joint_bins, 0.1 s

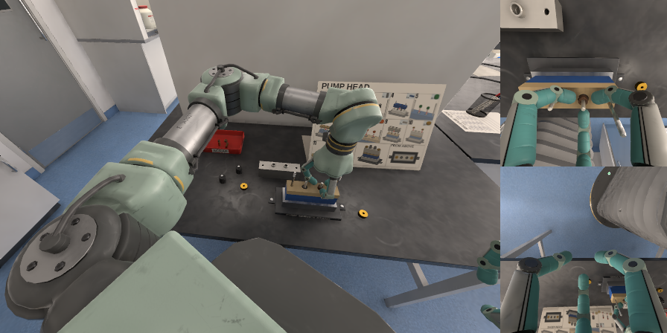R joints 94 45 -59 134 -121 145 126, 326 -205 1032, 0 0 -100, 0 100 0, 41, tips 0 -29 146, 24 14 146, -24 14 146. L joints 96 25 -92 104 -120 108 15, 469 78 912, 0 0 -100, 87 -49 0, 26, tips 0 21 132, 19 -10 133, -18 -10 132. Torso joints 296. Base. Head 37 46. Camera 90 48 1332, 55 42 -72, 60 -80 0

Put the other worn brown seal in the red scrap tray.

128 128 128 128 128 128 128 73 128 128 128 128 128 128 128 128 128 127 128 128 128 127 127 128 47 128 128 128 128 128 128 128 128 128 128 128 128 128 128 128
